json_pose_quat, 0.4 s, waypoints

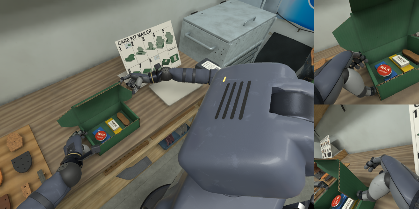R 591 -153 966, -2 91 -40, 99 9 14, 62, tips 14 8 124, 24 85 126, 6 85 125, -10 40 66, -21 39 60. L 505 125 897, 20 -44 -88, -96 10 -27, 68, tips 14 -7 124, 24 -93 124, 4 -87 125, -13 -88 121, -28 -90 109. Base. Camera 83 173 1578, 42 -47 -78, -72 -70 4
{"right": {"position": [0.591, -0.153, 0.966], "rotation": [0.360, -0.537, -0.644, -0.410], "gripper": 0.062, "thumb": [0.014, 0.008, 0.124], "index": [0.024, 0.085, 0.126], "middle": [0.006, 0.085, 0.125], "ring": [-0.010, 0.040, 0.066], "little": [-0.021, 0.039, 0.060]}, "left": {"position": [0.505, 0.125, 0.897], "rotation": [0.069, 0.625, -0.740, 0.238], "gripper": 0.068, "thumb": [0.014, -0.007, 0.124], "index": [0.024, -0.093, 0.124], "middle": [0.004, -0.087, 0.125], "ring": [-0.013, -0.088, 0.121], "little": [-0.028, -0.090, 0.109]}, "base": [0.000, 0.000, 0.000]}

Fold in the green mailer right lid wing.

{"right": {"position": [0.583, -0.122, 0.969], "rotation": [0.373, -0.527, -0.643, -0.411], "gripper": 0.064, "thumb": [0.015, 0.008, 0.124]}, "left": {"position": [0.505, 0.126, 0.887], "rotation": [0.079, 0.632, -0.739, 0.222], "gripper": 0.065, "thumb": [0.015, -0.007, 0.124], "index": [0.021, -0.087, 0.125]}}
